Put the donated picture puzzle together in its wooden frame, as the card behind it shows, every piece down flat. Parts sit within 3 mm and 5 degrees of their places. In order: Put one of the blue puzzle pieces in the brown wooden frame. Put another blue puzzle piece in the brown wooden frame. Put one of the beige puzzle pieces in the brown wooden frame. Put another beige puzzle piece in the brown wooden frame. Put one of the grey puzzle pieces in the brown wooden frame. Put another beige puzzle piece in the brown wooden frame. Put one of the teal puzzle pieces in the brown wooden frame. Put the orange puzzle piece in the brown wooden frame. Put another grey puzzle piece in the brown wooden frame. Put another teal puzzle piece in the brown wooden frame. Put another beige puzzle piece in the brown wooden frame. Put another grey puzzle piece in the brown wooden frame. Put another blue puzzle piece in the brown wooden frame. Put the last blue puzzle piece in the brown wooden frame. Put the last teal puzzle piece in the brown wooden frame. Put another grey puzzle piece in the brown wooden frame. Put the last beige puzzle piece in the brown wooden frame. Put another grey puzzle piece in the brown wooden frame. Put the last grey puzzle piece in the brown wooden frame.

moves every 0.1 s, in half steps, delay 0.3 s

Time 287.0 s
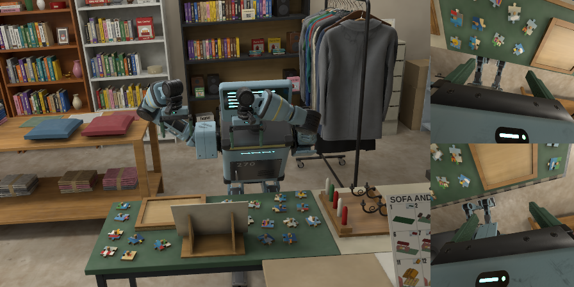C522 R444659669500600499400500499110e406643724 L520668648500600501400500500110e586649661

hold
R500496502 L500496500
R500484502e500482504 L500484502e500480506
R500468502e500466506 L500468504e501464510
R500456502498500500500e500458504 L500454504498500500500e499454512
R500448502e502454502 L500448500e495454514
R500448500e504452502 L500446500e495452514
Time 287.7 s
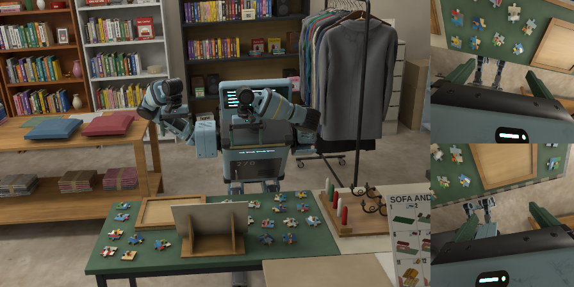C522 R444655669500600499400500499110e406639724 L520664649500600500400500500110e586645663

R500456500e504456502 L500456500e497456512
R500460500e502460502 L500462498e499460510
R500462500e502460502 L500462498e499462508
R500462498e502460502 L500462500e499462508
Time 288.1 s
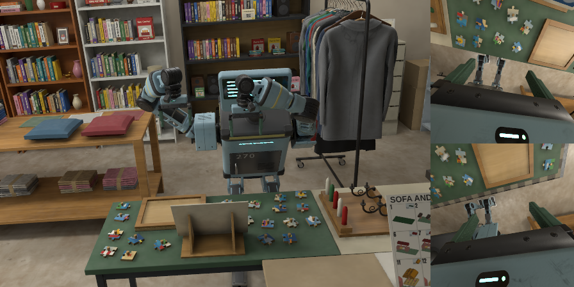C522 R444645670500600499400500499110e407631725 L520654649500600500400500500110e585637665

R500464498e502462500 L500464500e498462506
R500462498e502460500 L500462498e499460508
R500460498e502460500 L500460498e497460508
R500462498e502460500 L500462498e498462506
